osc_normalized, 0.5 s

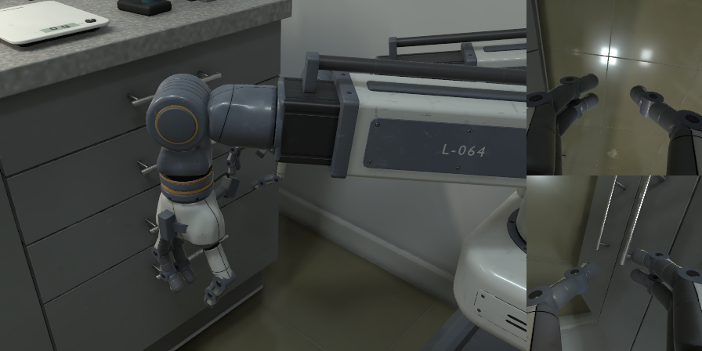R 623 167 122, 49 23 -84, 77 33 54, 34, tips 0 -26 145, 12 25 147, -12 25 147. L 381 488 194, 0 0 -100, -100 -8 0, 33, tips 0 26 145, 12 -25 147, -12 -25 147. Camera -41 794 667, 60 -61 -51, -71 -70 0

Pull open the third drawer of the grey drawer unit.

[0.211, 0.334, -0.175, 0.180, -0.106, -0.369, 0.45, 0.000, 0.000, 0.000, 0.000, 0.000, 0.000, 0.000, 0.000, 0.000, -0.032, 0.006, -0.024, -0.005, 0.001, -0.112, 0.47, 0.000, 0.000, 0.000, 0.000, 0.000, 0.000, 0.000, 0.000, 0.000]
